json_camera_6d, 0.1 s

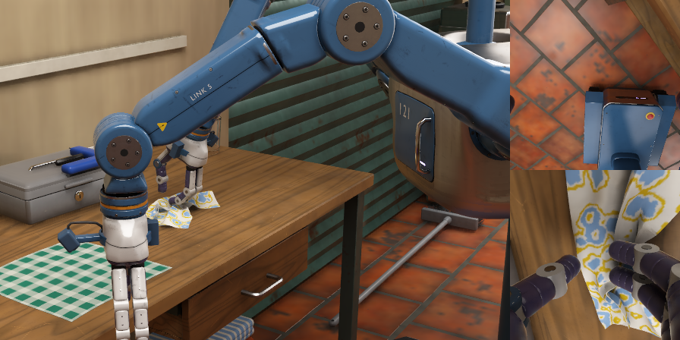R -173 44 1665, -36 79 49, 74 56 -37, 22, tips 0 -20 146, 12 19 146, -12 19 146. L -166 193 1066, -1 96 29, -22 -29 93, 126, tips 0 75 145, 12 -74 147, -12 -74 147. Camera 567, 1 -96 -29
{"right": {"position": [-0.173, 0.044, 1.665], "rotation": [0.567, -0.236, 0.790, 0.743, 0.560, -0.366], "gripper": 0.022, "thumb": [0.000, -0.020, 0.146], "index": [0.012, 0.019, 0.146], "middle": [-0.012, 0.019, 0.146]}, "left": {"position": [-0.166, 0.193, 1.066], "rotation": [-0.975, 0.052, -0.216, -0.222, -0.285, 0.932], "gripper": 0.126, "thumb": [0.000, 0.075, 0.145], "index": [0.012, -0.074, 0.147], "middle": [-0.012, -0.074, 0.147]}}

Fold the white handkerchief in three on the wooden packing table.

{"right": {"position": [-0.168, 0.037, 1.659], "rotation": [0.568, -0.237, 0.788, 0.742, 0.561, -0.366], "gripper": 0.022, "thumb": [0.000, -0.020, 0.145], "index": [0.012, 0.019, 0.146], "middle": [-0.012, 0.018, 0.146]}, "left": {"position": [-0.167, 0.193, 1.066], "rotation": [-0.975, 0.050, -0.216, -0.222, -0.285, 0.932], "gripper": 0.126, "thumb": [0.000, 0.075, 0.145], "index": [0.012, -0.074, 0.147], "middle": [-0.012, -0.074, 0.147]}}
